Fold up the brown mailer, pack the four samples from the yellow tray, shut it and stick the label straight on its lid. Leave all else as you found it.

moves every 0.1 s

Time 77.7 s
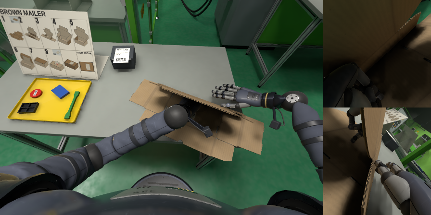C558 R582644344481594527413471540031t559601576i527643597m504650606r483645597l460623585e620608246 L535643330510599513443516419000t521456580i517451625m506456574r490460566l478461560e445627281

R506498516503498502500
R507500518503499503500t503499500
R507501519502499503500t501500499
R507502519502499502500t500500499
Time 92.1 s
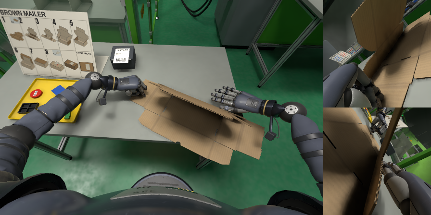C558 R580645342485588545412468534026t548606574i527643597m504650606r483645597l460623585e618610237 L480644359547588509413548485000t521456580i518451625m506456574r490460566l478461560e396603288

hold
Li501510496
Rt502499501
hold
hold
Li501511496
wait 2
Rt503499500
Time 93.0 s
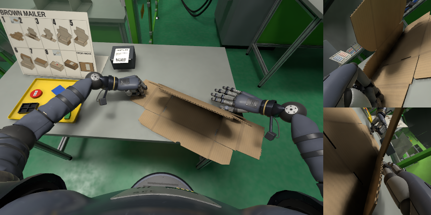C558 R580645342485588545412468534026t548606574i527643597m504650606r483645597l460623585e617610237 L480644359547588509413548485000t521456580i517453624m506456574r490460566l478461560e396603288

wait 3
Rt502499500
hold
hold
Rt502500500
Rt503499500 Li501509496
Rt502500500
Rm500499500
Rm500503496
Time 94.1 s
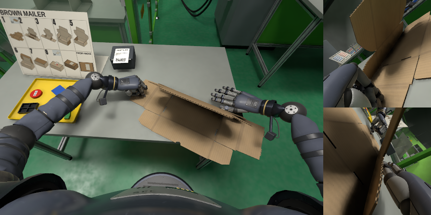C558 R580645342485588545412468534025t548606574i527643597m504648608r483645597l460623585e617610237 L480644359547588509413548485000t521456580i517453624m506456574r490460566l478461560e396603288

Rt503499500
hold
hold
Rt503499501 Li501508496
Rt502499501 Li501507497
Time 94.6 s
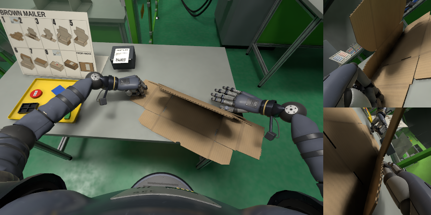C558 R580645342485588545412468534026t548606574i527643597m504650606r483645597l460623585e617610237 L480644359547588509413548485000t521456580i517453624m506456574r490460566l478461560e396603288

Li501506497
Rt503499500 Li501508496
Li500506497
Li500504498
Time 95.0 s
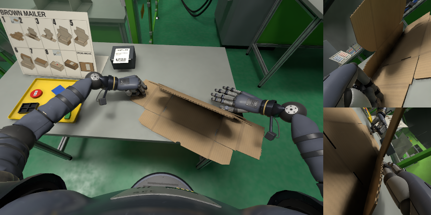C558 R580645342485588545412468534026t548606574i527643597m504650606r483645597l460623585e618610238 L480644359547588509413548485000t521456580i517450625m506456574r490460566l478461560e396603288

Li501509497
hold
Li502511496
Li501509497
Li502510496
